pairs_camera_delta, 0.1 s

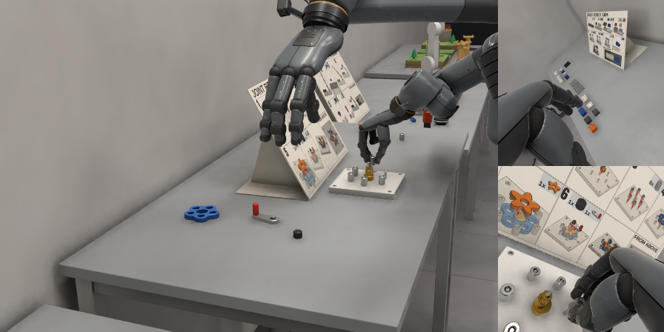R 317 -23 1635, -2 95 31, -78 -21 59, 7, tips 17 33 124, 24 58 125, 6 56 125, -14 43 56. L 64 -60 895, 3 95 31, 53 -27 80, 96, tips 17 13 122, 29 -106 123, 6 -107 125, -18 -107 121. Camera 1373, -3 -95 -31

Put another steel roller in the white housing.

R: position x=+0 y=+5 z=+2 rotation rx=+0.1 ry=+0.1 rz=-0.3 grip=-7 thumb thumb_x=+0 thumb_y=+9 thumb_z=-2 index index_x=+0 index_y=-5 index_z=-2 middle middle_x=+0 middle_y=-5 middle_z=-2 ring ring_x=+0 ring_y=-1 ring_z=+1 | L: position x=+0 y=+0 z=+0
